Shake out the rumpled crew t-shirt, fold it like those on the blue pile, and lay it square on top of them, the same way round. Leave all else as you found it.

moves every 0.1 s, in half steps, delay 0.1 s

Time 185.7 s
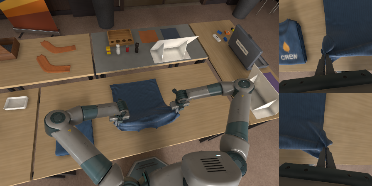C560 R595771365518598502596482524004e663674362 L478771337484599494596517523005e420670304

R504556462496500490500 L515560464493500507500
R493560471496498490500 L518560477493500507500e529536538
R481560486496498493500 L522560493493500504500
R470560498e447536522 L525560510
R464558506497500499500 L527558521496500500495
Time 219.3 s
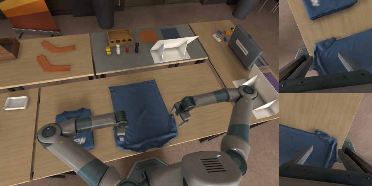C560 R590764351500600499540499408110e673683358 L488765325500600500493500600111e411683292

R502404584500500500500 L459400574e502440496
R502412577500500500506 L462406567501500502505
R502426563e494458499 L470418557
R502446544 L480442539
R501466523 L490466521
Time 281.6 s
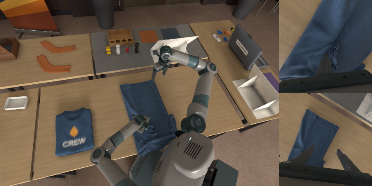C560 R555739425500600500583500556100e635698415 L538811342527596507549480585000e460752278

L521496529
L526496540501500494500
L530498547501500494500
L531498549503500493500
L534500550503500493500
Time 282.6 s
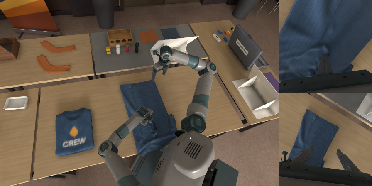C560 R555739425500600500583500556100e635698415 L548809358533594508548476584000e470751289

L489444505504514507500e498466520
L485440498503516508500
L481440496503518508500
L479438497503518508500
L480440494503518508500
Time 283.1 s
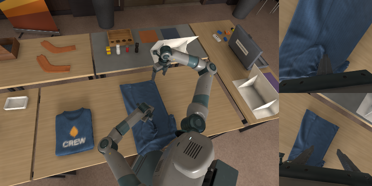C560 R555739425500600500583500556100e635699415 L546799360530595507556476580000e470744292

L481440493504518510500
L481440493504518510500
L484440494503518508500
L481440493503518508500
L483440492503518508500
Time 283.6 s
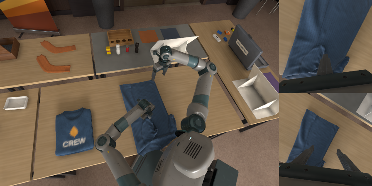C560 R555739425500600500583500556100e635699415 L542787359525597506567478571000e467735295

L481440493504518510500
L481442493504518510500
L481442493503518508500
L482442495503518508500
L487450494502516506500
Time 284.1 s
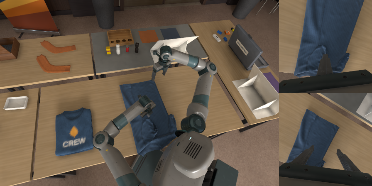C560 R555739425500600500583500556100e635699415 L539776358520598505576481562000e465725297

L490460495502512506500
L494474494500508504500
hold
hold
hold
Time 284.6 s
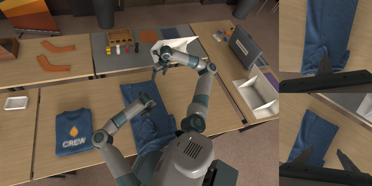C560 R555739425500600500583500556100e635699415 L537769358517598505581483556000e465719298

hold
B500500499
B500501494
B500502487
L501498497 B500504480
B500505474
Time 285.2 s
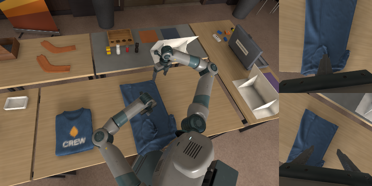C560 R558739426500600500584500554100e638699413 L538769358517598504583483554000e465719299

B500506468
B500506461
B500508455
B501509449
B501510443
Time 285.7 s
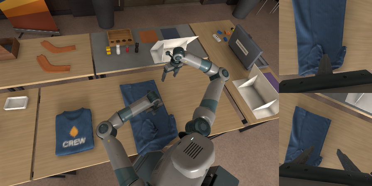C560 R579739424500600500590500543100e656699401 L550769360518598502589483543000e470719311

B501510438
B500511434
B500512430
B501513427
B501513423
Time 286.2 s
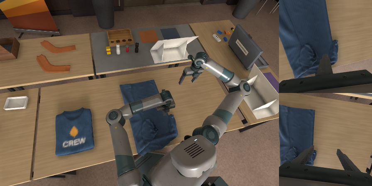C560 R615739414500600500598500520100e685699374 L571769358517598498596483521000e482719330

B501514420
B501514418
B501514417
B501514416
B501515415
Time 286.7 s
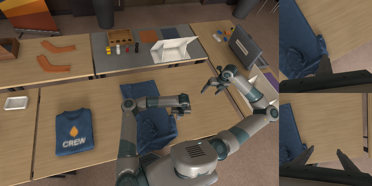C560 R655739390500600500600500490100e710699330 L597769350516598493598483491000e504719349

B501515415
B501515416
B501514417
B501514419
B501514421
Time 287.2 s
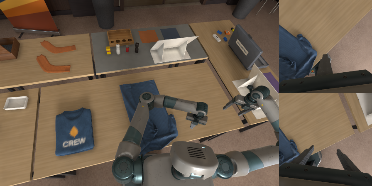C560 R688739352500600500591500459100e721699279 L620769332513598488590483460000e531719361

B501513424
B501512427
B501512431
B501511435
B500510440
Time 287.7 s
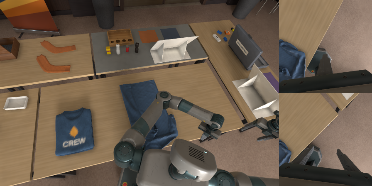C560 R706739312500600500576500435100e717699232 L636769311509598485576484437000e558719364

B500509445
B500509451
B500508457
B500507462
B501505468
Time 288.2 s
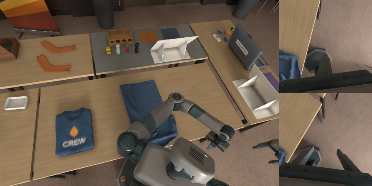C560 R711739281500600500562500422100e707699200 L642769294506598483562484423000e577719362

B501504475
B500503483
B500502489
hold
hold
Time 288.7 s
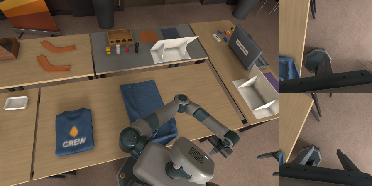C560 R712739267500600500555500417100e700699188 L644769287504598483555483418000e585719359

hold
R487500506500496500497 L487496518500494500514
R474502514500492500490 L475494539503488501509
R457504530500486500500 L458490572504478502500
R445508540500482500493 L445486597505470504500
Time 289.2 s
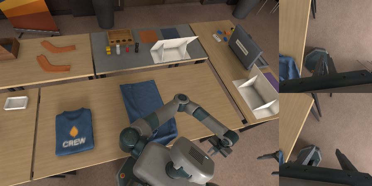C560 R711739268500600500556500417090e701699188 L643768289505599483557484419014e584719361

R437510547500478500500 L437484614506464506505
R432510550500476500493 L436482619506462506511
R431512549500476500500 L433482619506460506500
R433514547500476500493 L431482615506460506505
R433514547500478500500 L429484616506460506500
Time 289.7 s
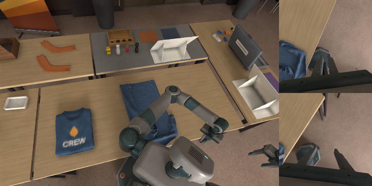C560 R699742277500600500568499426076e704698196 L632766310505599488574488434019e569716376

R431514549501476502494 L429484616506462506506
R431512549501476502500e516492559 L428484617507462507500e407470562
R430512550501476502493e514488562 L425482617507460507505e405468556
R428512551500476500500e514488567 L425484617507460507500e404474550
R424514548500476500493e514494574 L428484617508460505506e403476545
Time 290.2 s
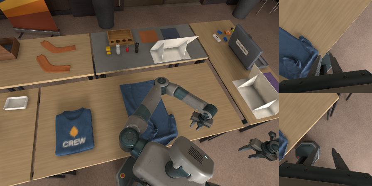C560 R686745287500600500579500438056e707696207 L619763334504600493590494456035e551712389

R422516549500476500500e513496580 L431488618508462505500e399456543
R421518551500476500495 L432490620508462505503e402452536
R418518554500476500500 L431492622506462506500
R415520557501474502500 L429492623506464506500
R409524558501472502500 L429496623505468504500
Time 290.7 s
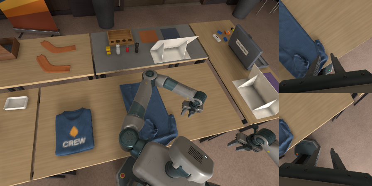C560 R672748297501600500588499452044e709695223 L606761357502600499598498481044e530705398

R405530559501470502500 L429498623506472501500
R399532562500470500500 L430502621504474500500
R399534565500468500500e487506629 L430504621504476500500
R395536567500468500500 L432510620506476501500
R393538566501468502500 L432516620506476501500
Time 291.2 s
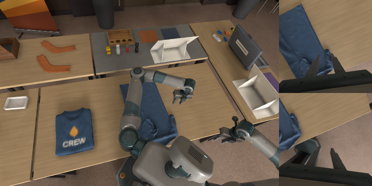C560 R654754309501600499596499470044e709696246 L592761382500600502600500501044e510704402

R390540565503468501500 L431518618506476501500
R388540567501468502500 L429516619506476498500
R388540567501468502500 L431514618506476498500
R390538565501468502500e437520632 L431514618506476498500
R390538565503468501500e434524627 L431516618506476501500
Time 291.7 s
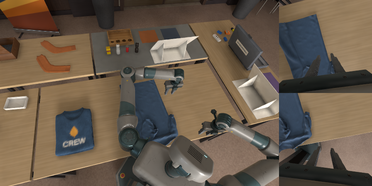C560 R632762323500600499600500492044e701700274 L579764406500600504598499518044e495706402

R390538565503468501500e428520624 L431516618506476501500
R390538565503468501500e421528617 L431514615506476501500e475508497
R393536563501468502500 L432514610506476501500e472500497
R408530556501472502500 L442510594506480498500
R426524545501478502500 L453506575506484498500
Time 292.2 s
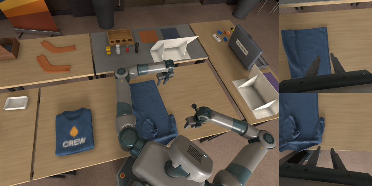C560 R611770336501600500599500514044e686704298 L566768429498600507594499534044e485707401

R453514527 L471502547504490500500
hold
hold
hold
hold
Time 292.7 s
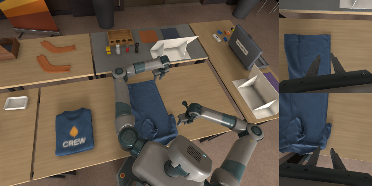C560 R601774342500600500597500524044e679707307 L559769439498600509592498540044e482707400

hold
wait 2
R503500493 L504496495
R505500492 L506496494
hold
R502498496
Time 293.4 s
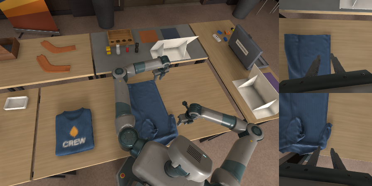C560 R601774342500600500597500524044e679707307 L560769439498600509591498540044e483707400

hold
hold
R502508496 L502510511500502500500
R503518493 L503524524499504503500
R506534491499500503500 L506546543498510504500
R508546490499498506500 L509562558499514506500
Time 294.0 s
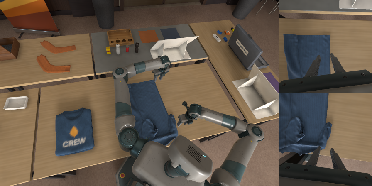C560 R602775341500600500597500524044e679708306 L560770441498600509592499540044e484707401

R510556489 L510572567499516506500
R510560486499500506500 L507574571500516507500
R507562486499500506500 L505576571500516507500
R505564485500500507500 L505578571502516506500
R506572487 L502584563500514504500
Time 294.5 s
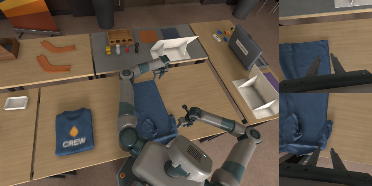C560 R603786340496600499597504524044e682716303 L562784454494600507595503530044e495713401

R505582490 L498590553
R502592492 L495596544
R498594494 L492598536503502501500
R498584497 L492586529
R498566497500500500500 L492568521
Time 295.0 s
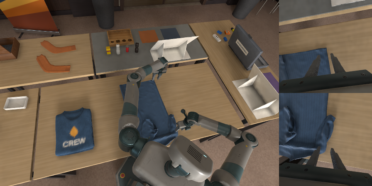C560 R604802338494600499597506524044e682728299 L561802465493600506597505525044e507721400

R499542498 L496542512
hold
hold
L499500498
hold
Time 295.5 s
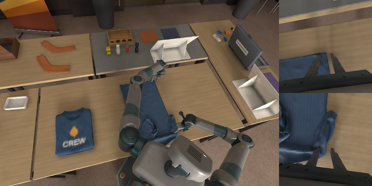C560 R604811338494600498597506524044e681733298 L561812468493599507597505524044e512726399

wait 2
R499500498 L498498497
R499502498 L498500497
R499504498 L498504497
R501504497
R501504497 L501504497
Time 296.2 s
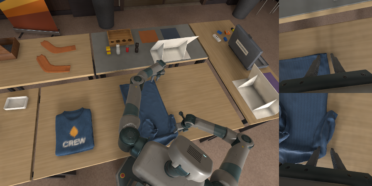C560 R604812338494600499597506524044e681733298 L560813468493599507597505524044e512726399

R501504497 L501504497
R499504498 L501506497
R499504498500500500493 L501504497500500500493
R499504498 L500504496
R501502497500500500493 L498502497500500500492
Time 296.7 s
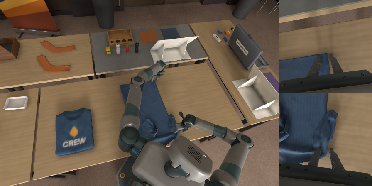C560 R603813338494600498597506524037e681734298 L560813468493599507597505524037e513727399

hold
R501502497500500500492 L498502497500500500490
L498502497500500500490
L501504497
R502502499
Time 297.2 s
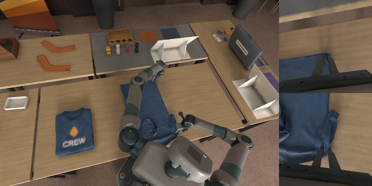C560 R603813338494600499597506524022e681734298 L560813468493600507597505524020e513727399

R502502499500500500490 L501502497501500502493
R502504499500500500490
R502504499500500500495 L501502497502500499495
hold
L501504497
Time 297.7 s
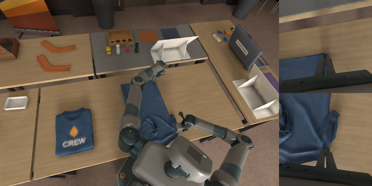C560 R603813338493600499597507525006e681734298 L560813468493599507597505525008e513727399

R502502499
L501502497
hold
R502504499
hold
hold
R502502499
hold
hold
hold
R502504499 L501504497
hold
L501502497
hold
R502502499
hold
hold
R502504499
hold
hold
hold
L501504497
R502502499
hold
L501502497
R502504499
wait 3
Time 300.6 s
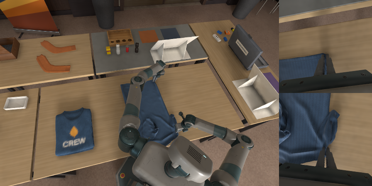C560 R603813338493600499597507525006e681734298 L560813468493599507597505525008e513727399

hold
L501504497
hold
R502502499
L501502497
hold
R502504499
hold
hold
L501504497
hold
L501502497
hold
hold
L501504497
hold
L501502497
R502502499
hold
hold
R501504497 L501504497
hold
L501502497
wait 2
R501494497501502497500 L500494496
R498482497500502496500 L497486495502502496500
R492464495501502494500 L495472496503502493500
R487448494502500492495 L490458495502502489495
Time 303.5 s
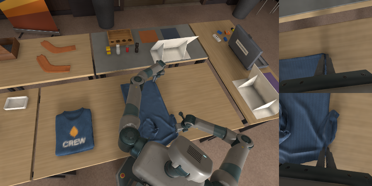C560 R603812338494600499597506524006e681734298 L560813468493599507597505524007e512727399

R481442493502500492500 L483450492504502488500
R473442491502500492500 L476450492503502486500
R470444491502500492500 L473454491501500487500
R466446488502500492500 L470456491501500487500
R461448487500500493500 L466462488502500489500
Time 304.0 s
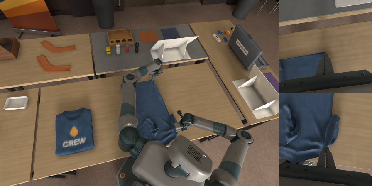C560 R599802337499600500597501524004e678728304 L557805467501599510597497523003e498723400

R457454485500500493500 L461466487502502489500
R452456483501500494500 L458470486502502489500
R450460482502500492500 L456472487502502489500
R446466482502500492500 L454474487502502489500
R443472482502500492500 L452478488502502489500
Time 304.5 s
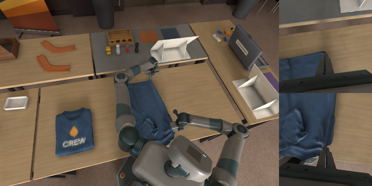C560 R591793335504600501597496524004e670723312 L549799466509599512597489522003e482721399

R440478484503500493500 L449482487501500487500
R440482484501500494500 L451486486501500487500
R439488482501500494500 L447490484501500487500
R439494482502500492500 L446494482502502489500
R440500481502500492500 L446500482504502488500
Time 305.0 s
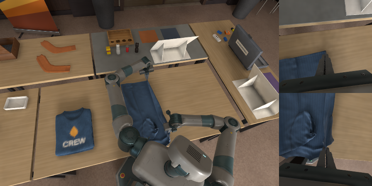C560 R579788332509600502597491524004e657720322 L539796464517598513596481522003e468720395

R442506483502500492500 L448504481504502488500
R442514483502500492500 L449508483503502486500
R443520484503500493500e423492532 L452512483503500486500
R445526485503500493500e425482531 L453518485501500487500
R453532485505500492500e429488526 L455524486503502486500
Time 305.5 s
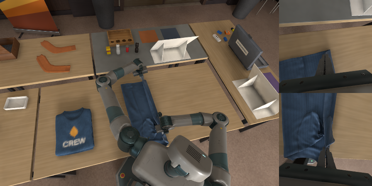C560 R567790329515599503596485523004e642721330 L529797461525596515594472520003e454720390

R457540485502500492500e435506520 L457530489503502486500
R461546487502500492500 L464532492503502486500
R470552491502500492500 L472536494503500486500
R477556493502500492500 L480538494504500488500
R485548495503500493500 L485536495504500488500
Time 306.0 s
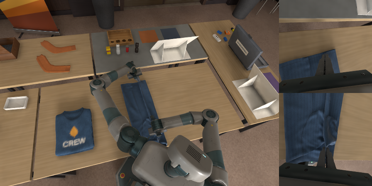C560 R558799327521598504595479523004e628722334 L521803459534593516591463519003e445722384

R490538495 L489530498
R493524497502500496500 L493518497
L496506498502500496500
hold
R501500497
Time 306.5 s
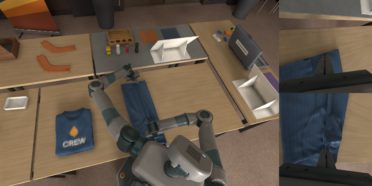C560 R556806327524597505594475523004e623726334 L519809459539590518589458518003e442724382

L501498497
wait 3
L502496499
L503496498
hold
hold
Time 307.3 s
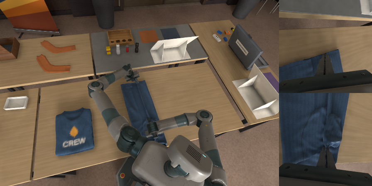C560 R556806326524597506594475523004e623726334 L519809459540590518589457518003e442724382

hold
hold
R503494498
R506490498
R512484500 L501494497
R517480501
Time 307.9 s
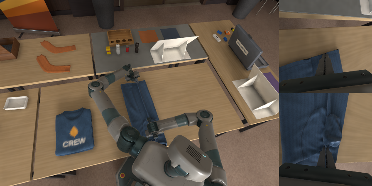C560 R556805327524597506594475523004e623726334 L519809459540590518589457518003e442724382

R520478502 L501492497
R523480502
R525486503 L502494499
R527492504
R524500504 L502498499
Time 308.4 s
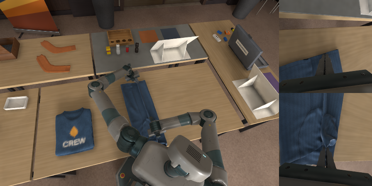C560 R561802327524597506594475523004e627723334 L519809459540590518589457518003e442724382

R521508503 L501502497
R513516501 L501504497
R506520498 L501506497
R501520497 L501506497
R501518497
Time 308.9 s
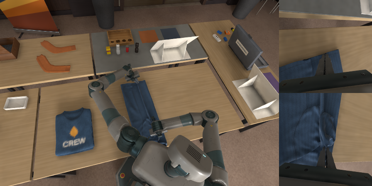C560 R563804328524597505594475523004e630723333 L519810459540590518589457518003e442724382

R501512497
L501498497
hold
hold
hold
R502490499499500503500 L503488498499500503500
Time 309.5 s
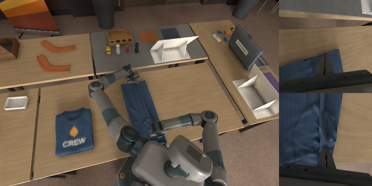C560 R563807328524597506594475523004e630725333 L519810459540590518589457518003e443725382

R504482500499498506500 L506480498497500507500
R509466499499498510500 L512466500498500511500
R513456499499500513500 L516456499495498515500
R517448501497500514500 L521448499496498517500
R520448502497500514500 L523448499496498519500
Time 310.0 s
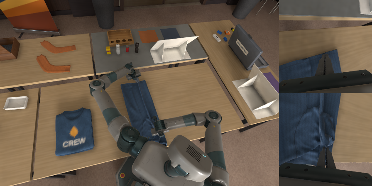C560 R565802328519598505595481523004e635722332 L521806459534593517591463519003e444723384

R527456504496500517500 L527454502496498519500
R535466506496500517500 L532464506496498519500
R543474508496500517500 L538472507496498519500
R549480509496500517500 L540476507495498522500
R550484508496500517500 L542476506495498522500
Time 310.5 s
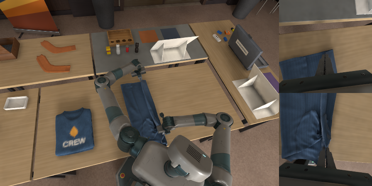C560 R571794330508600502597492524004e648718327 L527798460522597514595476521003e453721389

R551488510497500514500 L542478506496498519500
R551496510498500511500 L544484505497500514500
R552506512499500506500 L546488506
R555516512 L548494508500500504500
R552518512 L545494507
